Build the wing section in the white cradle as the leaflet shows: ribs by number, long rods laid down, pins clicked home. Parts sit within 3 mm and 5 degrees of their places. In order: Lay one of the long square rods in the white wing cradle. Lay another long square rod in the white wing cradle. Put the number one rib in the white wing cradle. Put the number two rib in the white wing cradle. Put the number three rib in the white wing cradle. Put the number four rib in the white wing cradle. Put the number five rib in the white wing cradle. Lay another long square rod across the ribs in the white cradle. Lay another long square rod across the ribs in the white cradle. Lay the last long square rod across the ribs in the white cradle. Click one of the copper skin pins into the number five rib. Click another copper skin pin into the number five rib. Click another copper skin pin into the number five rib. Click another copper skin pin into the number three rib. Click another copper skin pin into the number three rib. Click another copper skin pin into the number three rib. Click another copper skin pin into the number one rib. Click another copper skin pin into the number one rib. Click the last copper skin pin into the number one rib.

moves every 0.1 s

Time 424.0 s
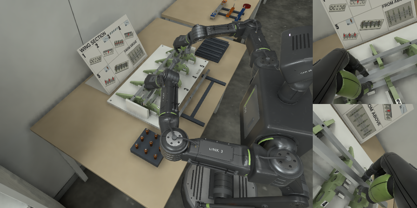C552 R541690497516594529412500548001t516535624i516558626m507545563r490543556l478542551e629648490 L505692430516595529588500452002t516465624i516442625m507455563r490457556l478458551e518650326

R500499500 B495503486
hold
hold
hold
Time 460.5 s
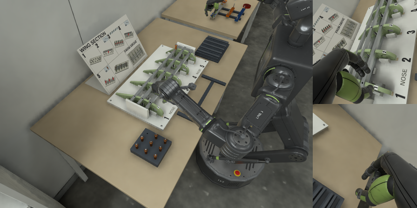C552 R593676580500600500409500542011t515528625i515565626m507543574r490540566l478539560e689643560 L512687403496600505520506402025t515473624i523434625m506433625r490460566l478461559e569648324

L489499445500498500500
L490499445499498500500
L490503448499497500500
L490510450
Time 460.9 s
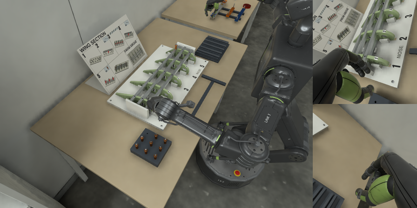C552 R593676580500600500409500542011t515528625i515565626m507543574r490540566l478539560e689643560 L507687380496600505524506403025t515473624i523434625m506433625r490460566l478461559e577647318

L492519460500498500500
L496528476
L498530490
L500525497
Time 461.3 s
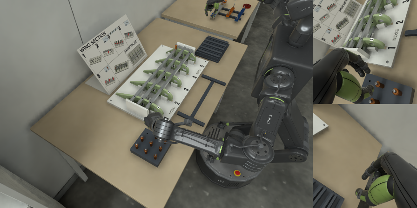C552 R593675579500600500409500542011t515528625i515565626m507543574r490540566l478539560e689643560 L505696369496600506526507404025t515473624i523434625m506433625r490460566l478461559e580648316

L501516500
L501506500
hold
hold
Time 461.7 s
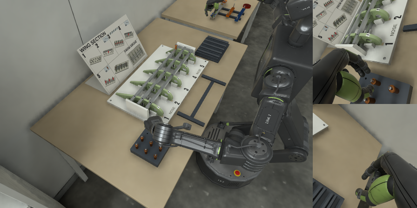C552 R593676580500600500409500542011t515528625i515565626m507543574r490540566l478539560e689643560 L505702368496600505526506404025t515473624i523434625m506433625r490460566l478461559e580648317

hold
hold
L501499501
L501499502
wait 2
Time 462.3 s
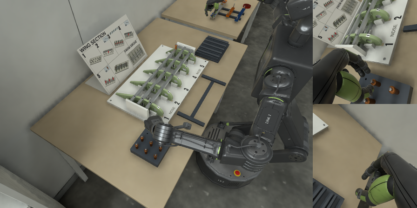C552 R593676580500600500409500542011t515528625i515565626m507543574r490540566l478539560e689643560 L505702369496600505526506404025t515473624i523434625m506433625r490460566l478461559e580648317

L500499500
hold
L501501500t500501500i500499500m500499500
L501508500
L500517500
L500519500
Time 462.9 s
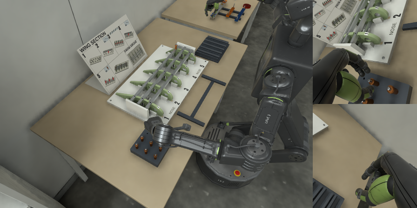C552 R593676580500600500409500542011t515528625i515565626m507543574r490540566l478539560e689643560 L504706369496600506526506404026t515474624i523433625m506432625r490460566l478461559e579649317

L500516499
L500511499500500501500
L501508499
L501504500
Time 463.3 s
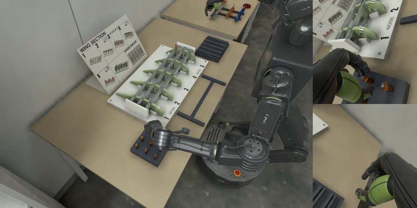C552 R593676580500600500409500542011t515528625i515565626m507543574r490540566l478539560e689643560 L504712369495600506526507404027t515474624i523433625m506432625r490460566l478461559e579650317

hold
hold
hold
Lt500496500i500504500m500505500
hold
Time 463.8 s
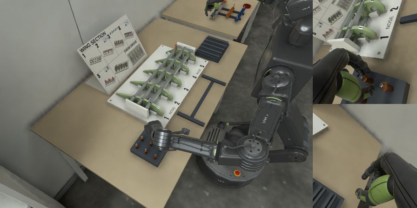C552 R593676580500600500409500542011t515528625i515565626m507543574r490540566l478539560e689643560 L504712369495600506526507404023t515472624i523435625m506435625r490460566l478461559e578650317

Lt500496500i500504500m500505500
Lt500497500i500504500m500505500
Lt500497500i500504500m500505500
Lt500497500i500504500m500505500
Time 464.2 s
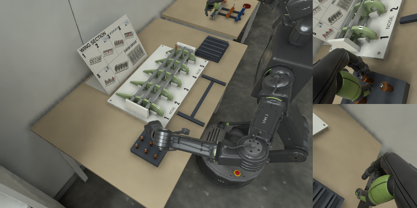C552 R593676580500600500409500542011t515528625i515565626m507543574r490540566l478539560e689643560 L504712369495600506526507404013t515468624i523440625m506441626r490460566l478461559e578650317

Lt500497500i500504500m500504500
Lt500496500i500504500
hold
Lt500499500i500500499m500502499
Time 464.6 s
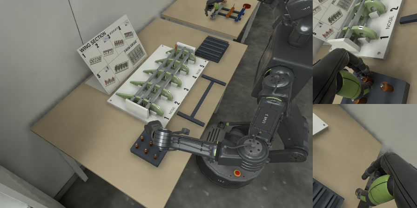C552 R593676580500600500409500542011t515528625i515565626m507543574r490540566l478539560e689643560 L504712369495600506526507404008t515466624i523443625m506443626r490460566l478461559e578650317

Lt500495498i500502499m500504498r500500499l501500499
Lt501491497i499504499m500506497r500500497l501500497
hold
Li499504499r500500497
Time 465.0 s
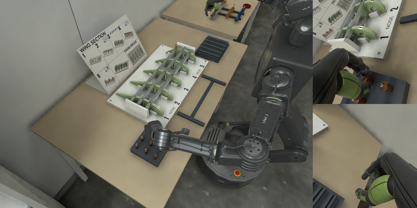C552 R593676580500600500409500542011t515528625i515565626m507543574r490540566l478539560e689643560 L504712369495600506526507404006t516465624i523444625m507444625r490460563l479461557e578650317

L501495500r500500497l501500498
L501488500t500491497l501499498
L501478500r500500497l500500498
L501468500i499504498m499506498r500500497l500500498
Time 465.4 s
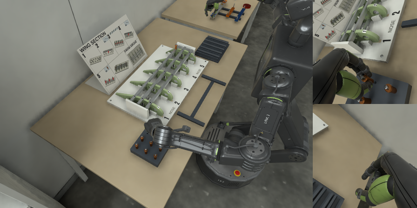C552 R593676580500600500409500542011t515528625i515565626m507543574r490540566l478539560e689643560 L504706369495600506526507404005t516464624i523444625m506444625r490460560l479460554e579649317

L501459500
L501452502t500491497r500499498l500499498
L503455508t500490497
L506466519500501499500i500505499
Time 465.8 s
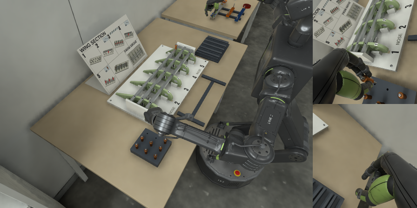C552 R593675579500600500409500542011t515528625i515565626m507543574r490540566l478539560e689643560 L505690370495600505526507404005t516464624i523444625m506445625r491460558l479460552e580647316

L507481525t500489496r499499499l500499499
L507491524500501500500m500506497
L505497516t500488496i498506498r500499499l500499499
Lm500507497r500498499
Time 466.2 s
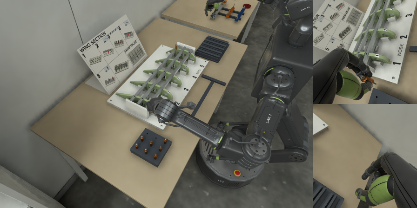C552 R593676580500600500409500542011t515528625i515565626m507543574r490540566l478539560e689643560 L507685380496600505524506403004t516463623i524444625m506445625r490458556l478458551e578647318

hold
Li499507497
hold
hold
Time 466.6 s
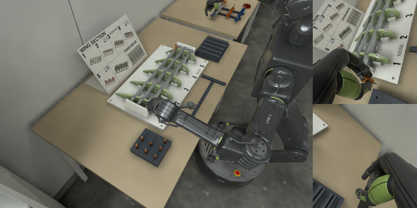C552 R593676580500600500409500542011t515528625i515565626m507543574r490540566l478539560e689643560 L507685380496600505524506403004t516464624i524445625m506446625r490457556l478458551e578647318

L504499511500501500500
L508499524500502500500
L512499538500502500500
L515499547500502500500
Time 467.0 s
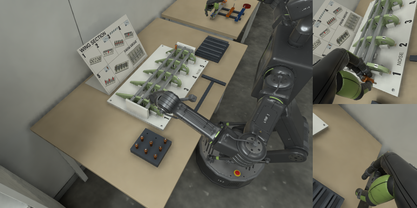C552 R593676580500600500409500542011t515528625i515565626m507543574r490540566l478539560e689643560 L511685392496600505522506403004t515464624i524445625m506446625r490457556l478458551e575648320

L516499552500503500500e482501513
L516499553e480500517
L516498553501502501500e479500519
L517499554501503501500e478503522
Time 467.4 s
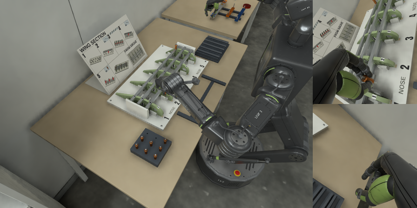C552 R593676580500600500409500542011t515528625i515565626m507543574r490540566l478539560e689643560 L517685415496600505518506402004t515464624i524445625m506446625r490457556l478458551e567648327

L517499554501503500500
L517499553500503500500
L517499552500503500500
L517499553501503500500
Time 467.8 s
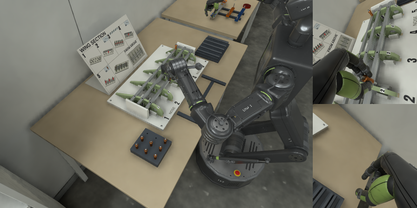C552 R593676580500600500409500542011t515528625i515565626m507543574r490540566l478539560e689643560 L524685438496600505514506401004t516464624i524445625m506446625r490457556l478458551e556650340

L517499552501502500500e478499540
L516498552500502500500e480497541
L516498553501503501500e482496544
L517499553501503501500
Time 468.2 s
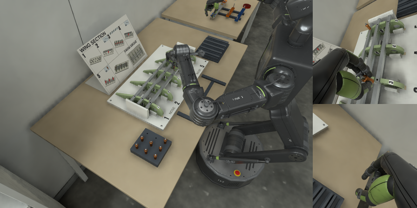C552 R593676580500600500409500542011t515528625i515565626m507543574r490540566l478539560e689643560 L530685458496600505511506401004t516464624i524445625m506446625r490457556l478458551e547649358

L517499552501502500500
L517499552500502500500
L516499552500503500500
L516499552501503500500
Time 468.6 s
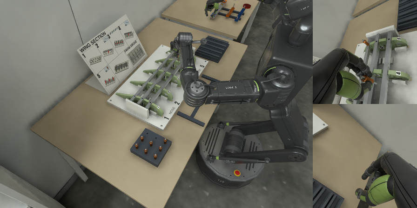C552 R593676580500600500409500542011t515528625i515565626m507543574r490540566l478539560e690643560 L537685484497600505506505400004t516464624i524445625m506446625r490457556l478458551e542649380

L516499552501502501500e501495551
Re499501500 L517498551501502501500
L516498551501503500500
L515497550501503500500
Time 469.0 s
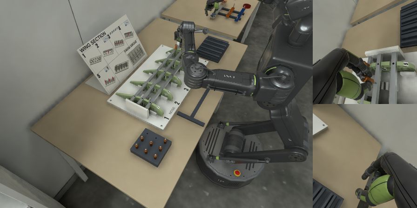C552 R593675580499600500409500542011t515528625i515565626m507543574r490540566l478539560e689643560 L544685508497600506502506400004t516464624i524445625m506446625r490457556l478458551e544647402

L514501544
L512501536501501501500
L507506522501501501500
L503511509
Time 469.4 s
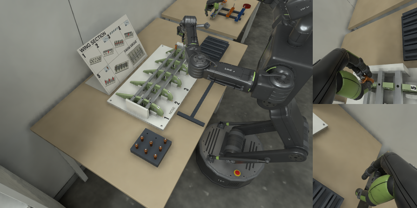C552 R593676580500600500409500542011t515528625i515565626m507543574r490540566l478539560e689643560 L548687521497600505501505400004t516464624i524445625m506446625r490457556l478458551e550647418

L501509501
hold
L500499499
hold
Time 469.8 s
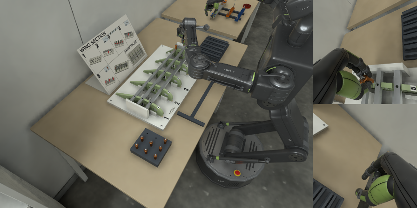C552 R593676580500600500409500542011t515528625i515565626m507543574r490540566l478539560e689643560 L548689522497600506501506400004t516464624i524445625m506446625r490457556l478458551e550649418

hold
L499503499501500500500
L498507499
L498508498501500501500
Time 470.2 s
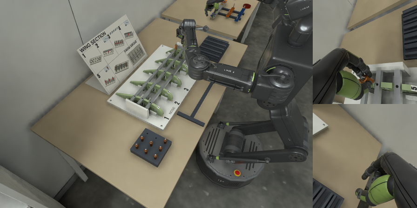C552 R593676580500600500409500542011t515528625i515565626m507543574r490540566l478539560e689643560 L547691522497600507501507400004t516464624i524445625m506446625r490457556l478458551e550650418

L500507498
L501506499
L501505499
L500503499
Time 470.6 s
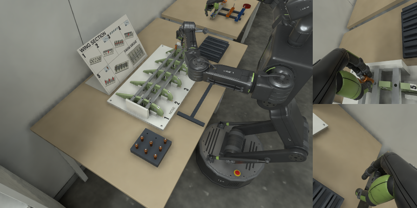C552 R593676580500600500409500542011t515528625i515565626m507543574r490540566l478539560e689643560 L547694522496600507501507400004t516464624i524445625m506446625r490457556l478458551e550652418

L500501498
hold
hold
L501502499t500485495i498507498m500508496
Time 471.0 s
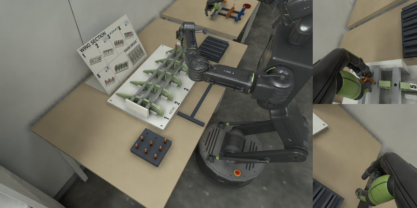C552 R593676580500600500409500542011t515528625i515565626m507543574r490540566l478539560e689643560 L547694522496600507501507400004t515464624i524445625m506446625r490457556l478458551e550652418

L501505499t501478491i497510496m499512493
L501507498i497511496
L500508498t501478491
L500509498i498512495
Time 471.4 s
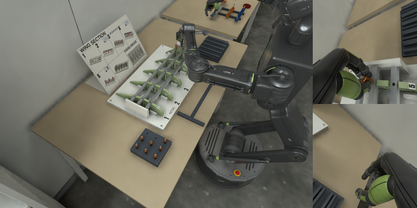C552 R593676580500600500409500542011t515528625i515565626m507543574r490540566l478539560e689643560 L547696522496600507500507400002t515463623i523445625m505446625r490457556l478458551e550653418

L500511499
L500512499
L500512499
hold
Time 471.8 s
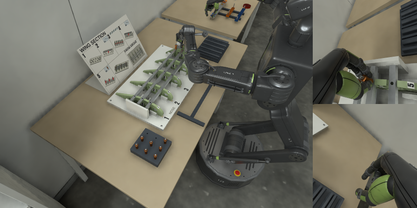C552 R593676580500600500409500542011t515528625i515565626m507543574r490540566l478539560e689643560 L548698522496600508501508400002t515463623i524446625m505447624r490457556l478458551e550655418

hold
hold
L500504499
L500500499
L500499499
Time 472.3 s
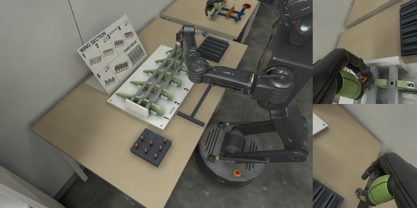C552 R593676580500600500409500542011t515528625i515565626m507543574r490540566l478539560e689643560 L547698522496600507501507400002t515463623i524446625m505446624r490457556l478458551e550655418

L500497499
L500497499500500500500
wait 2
Lt501489496i498506498m500506497
Lt500499500i500501500m500501500
Lt500502500i500498500m500498500
Lt500504500i500496500m500496500
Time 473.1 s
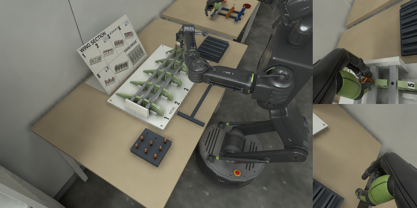C552 R593676580500600500409500542011t515528625i515565626m507543574r490540566l478539560e689643560 L547698522496600507500507400005t515465624i524445625m505445625r490457556l478458551e550654418

Lt500509500i501490500m500488500r500501502l500501501
Lt499510500i500488500m501487500r500503503l501503503
Lt500505500i500492500m501492500r500502506l500501504
Li499497500m501498500r500501504l500501503
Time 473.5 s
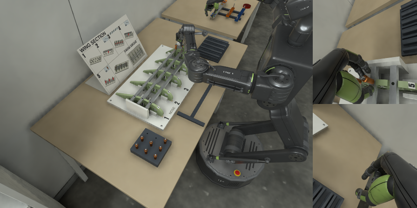C552 R593676580500600500409500542011t515528625i515565626m507543574r490540566l478539560e689643560 L547697522496600507501507400027t515474624i524433625m505433625r490460559l478460554e550654418

L501493498l500499504
L501482497r500500502e499487500
L498475488r500500502
L495476473500499500500r500500502l500500501
